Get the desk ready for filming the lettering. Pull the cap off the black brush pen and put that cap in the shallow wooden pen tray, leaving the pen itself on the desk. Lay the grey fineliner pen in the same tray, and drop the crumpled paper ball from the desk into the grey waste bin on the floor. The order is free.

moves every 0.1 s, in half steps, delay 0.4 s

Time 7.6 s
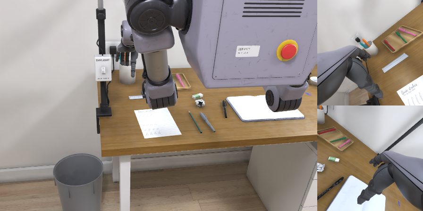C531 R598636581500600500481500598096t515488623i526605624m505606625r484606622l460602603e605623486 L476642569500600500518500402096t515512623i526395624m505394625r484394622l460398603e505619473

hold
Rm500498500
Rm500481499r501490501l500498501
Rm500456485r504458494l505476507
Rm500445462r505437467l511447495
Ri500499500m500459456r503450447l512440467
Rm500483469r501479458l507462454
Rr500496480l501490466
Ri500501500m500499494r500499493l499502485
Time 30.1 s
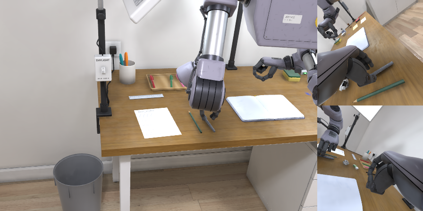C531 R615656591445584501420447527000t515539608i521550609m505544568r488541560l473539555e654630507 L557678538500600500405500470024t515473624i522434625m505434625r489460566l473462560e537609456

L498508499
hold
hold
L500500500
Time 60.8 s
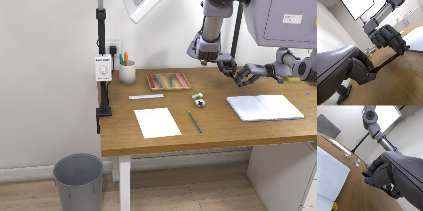C531 R603672609433574498426434487006t515536625i521557625m505556625r488543556l472540551e652623542 L598671637553585502415553496009t515468624i521443625m505444626r488457556l472459551e551612564

Rt501509497 L498500514t501491498
L498500512
L498500509
hold
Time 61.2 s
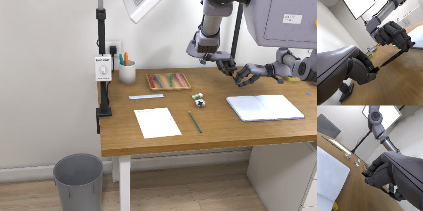C531 R603672609433574498426434487006t515536625i521557625m505556625r488543556l472540551e652623542 L597671640553585502415553496010t514468624i521443625m505444626r488457556l472459551e551607570

hold
hold
L496500499500500503500
L490498499
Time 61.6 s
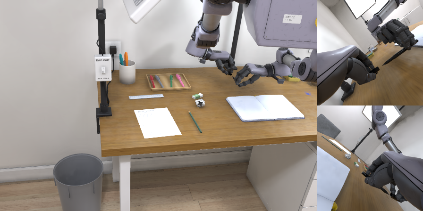C531 R603672609433574498426434487005t515536624i521557625m505556625r488543556l472540551e653623542 L597671642553585502415553496010t515468625i521443625m505444626r488457556l472459551e551603574

L480498496499500504500
R498500499 L471496494499498507500
L462494492499498510500
L455494491500498513500
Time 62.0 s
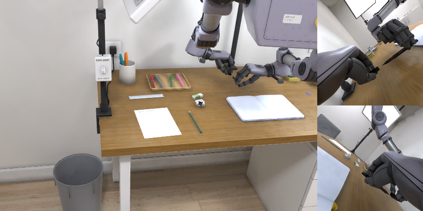C531 R603672609433574498426434487005t515536624i521557625m505556625r488543556l472540551e653623542 L596671642552586502415552496010t515468625i521443625m505444626r488457556l472459551e551604573

L447492492498498514500
L441490492498498514500
L434492492500498516500
L428492489499500517500
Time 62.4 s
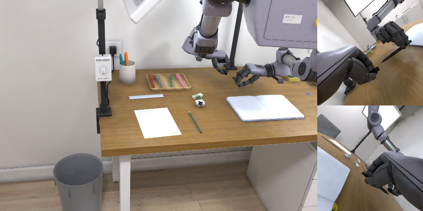C531 R603672609433574498426434487005t515536624i521557625m505556625r488543556l472540551e652623542 L588670641546589503411546495010t515468625i521443625m505444626r488457556l472459551e548610567

L425492489497498519500
L424492491497498519500
L420494490497498519500
L420496490497498519500
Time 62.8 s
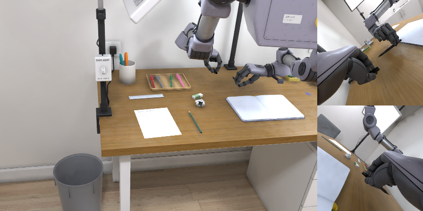C531 R603672609433574498426434487005t515536624i521557625m505556625r488543556l472540551e652623542 L574668639535594503407535494010t515468625i521443625m505444626r488457556l472459551e542614562

L417496490499498520500
L418498491500498518500
L418500491499498517500
L418502491497498516500
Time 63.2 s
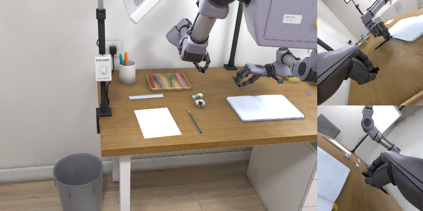C531 R603672609433574498426434487005t515536624i521557625m505556625r488543556l472540551e652623542 L557667637522598501403522491010t515468625i521443625m505444626r488457556l472459551e534615559

L421504494498498514500
L424506494500498513500
L430510493498498512500
L435512493499500510500
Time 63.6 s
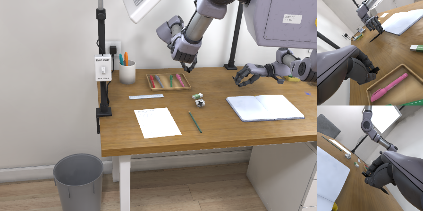C531 R603672609433574498426434487005t515536624i521557625m505556625r488543556l472540551e652623542 L539667635510600501401510490010t515468625i521443625m505444626r488457556l472459551e526614557

L444518495499500507500
Rt500509497m500495497 L453520497
L467522499
L477524499
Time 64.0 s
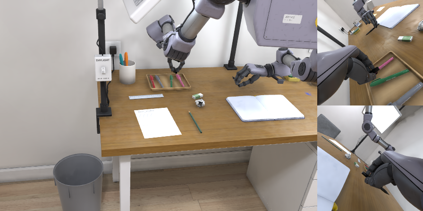C531 R603672609433574498426434487005t515536624i521557625m505556625r488543556l472540551e652623542 L524669633502600500401502489010t515468625i521443625m505444626r488457556l472459551e520611557

L488522498
L496514499
L500508500
hold
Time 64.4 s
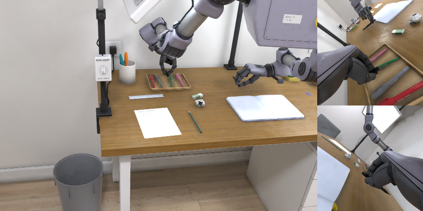C531 R603672609433574498426434487005t515536624i521557625m505556625r488543556l472540551e652623542 L516674633500600500401500489010t515468625i521443625m505444626r488457556l472459551e517609560

hold
hold
L500502500
L500506500
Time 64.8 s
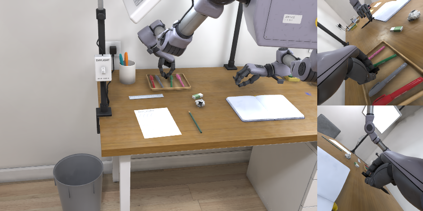C531 R603672609433574498426434487005t515536624i521557625m505556625r488543556l472540551e652623542 L516676633500600500401500489010t515468625i521443625m505444626r488457556l472459551e518608560

L500510500
L499514502
L499516502
L499516502
L500512500
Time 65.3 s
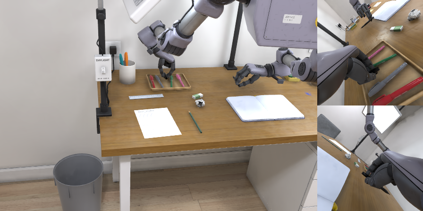C531 R603672609433574498426434487005t515536624i521557625m505556625r488543556l472540551e652623542 L516677633500600500401500488010t515468625i521443625m505444626r488457556l472459551e518608561

L500508500
hold
hold
hold
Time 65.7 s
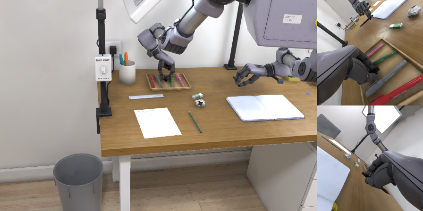C531 R603672609433574498426434487005t515536624i521557625m505556625r488543556l472540551e652623542 L516680633500600500401500489010t515468625i521443625m505444626r488457556l472459551e519607563

L501504498
L501506498
hold
hold
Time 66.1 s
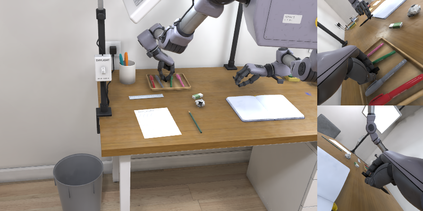C531 R603672609433574498426434487005t515536624i521557625m505556625r488543556l472540551e652623542 L516680633500600500401500489010t515468625i521443625m505444626r488457556l472459551e519607563

L501506498
hold
hold
L504506498
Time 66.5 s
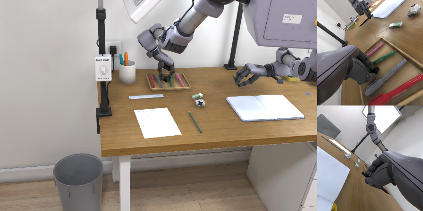C531 R603672609433574498426434487005t515536624i521557625m505556625r488543556l472540551e652623542 L515680633500600500401500489009t515468625i521443625m505445625r488457556l472459551e519607563

hold
Lt500495498i500502499m500501499
Lt500499500i500499500m500499500
Lt500501500
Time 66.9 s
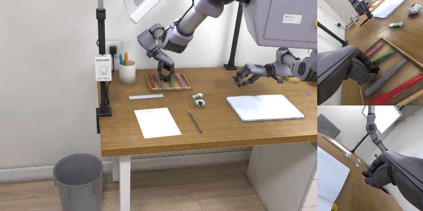C531 R603672609433574498426434487005t515536624i521557625m505556625r488543556l472540551e652623542 L515680633500600501401500489009t515469625i521443625m505445625r488457556l472459551e519606563

Li500499500m500498500
Li500499500
Lt500500499i500498500m500497501
Lt500504499i501494500m500492501
